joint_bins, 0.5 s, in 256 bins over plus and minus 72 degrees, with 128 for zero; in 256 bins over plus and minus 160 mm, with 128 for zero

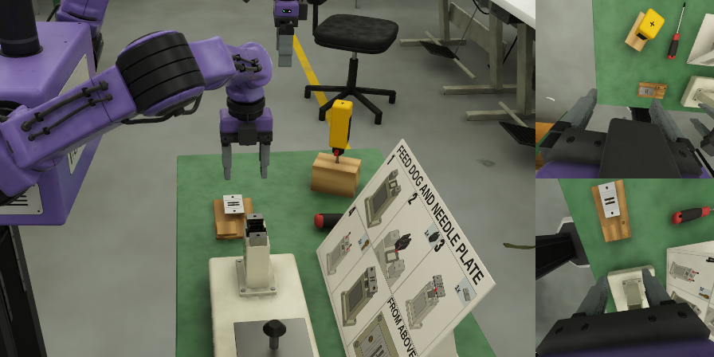R joints 123 11 64 100 98 82 -44, 426 24 199, 0 -1 -100, 100 9 0, 59. L joints 161 -2 -12 92 29 -82 11, 510 315 332, 0 0 -100, 0 -100 0, 94. Torso joints 731. Base. Camera 424 -1017 812, 4 85 -52, 100 -3 2

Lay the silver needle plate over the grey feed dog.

119 105 129 109 129 125 135 162 128 128 128 128 128 128 128 255 128 128 128 128
